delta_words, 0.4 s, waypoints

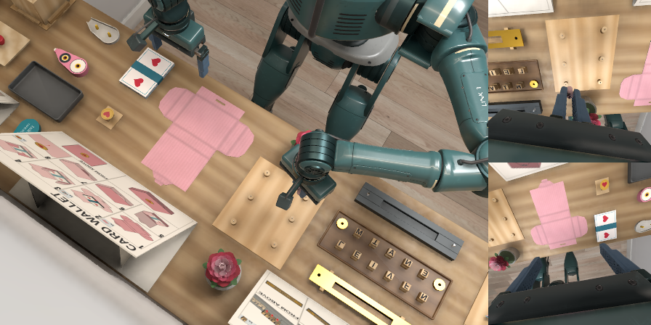R -121 870 565, 0 100 0, -83 0 56, 110. L 137 985 313, 0 100 0, -64 0 77, 11. Base. Camera 1120, 1 94 35, 100 -2 0

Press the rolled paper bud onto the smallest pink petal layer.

R right 0 L right 14 up 19 away 53 tipaway 0 close 2 B500500500
